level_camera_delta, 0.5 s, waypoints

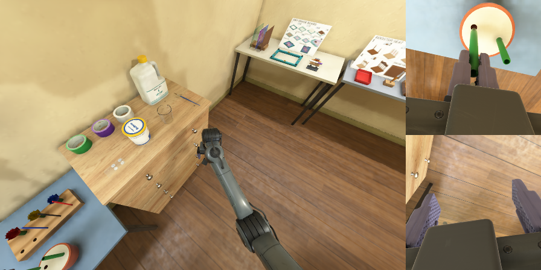R 34 690 313, 0 100 0, 100 0 -9, 94. L -645 629 -147, 0 100 0, 55 0 83, 12. Base. Camera 1595, 0 83 55, 100 0 0

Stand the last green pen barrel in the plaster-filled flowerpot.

R500500500 L503542498500500501488 B500500500
